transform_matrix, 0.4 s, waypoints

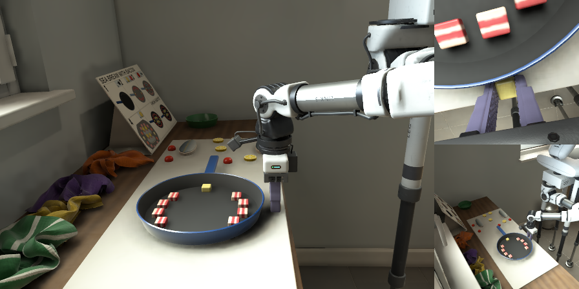R 510 121 27, 0 0 -100, 0 -100 0, 22. Base. Camera 538 806 391, 12 -94 -31, -99 -11 -6
matrix: 1.000 0.001 -0.001 0.510 0.001 -1.000 -0.002 0.121 -0.001 0.002 -1.000 0.027; gripper: 0.022
base: 0.000 0.000 0.000

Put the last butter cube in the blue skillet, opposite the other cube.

matrix: 0.993 -0.116 0.000 0.520 -0.116 -0.993 -0.003 0.129 0.001 0.003 -1.000 0.082; gripper: 0.018
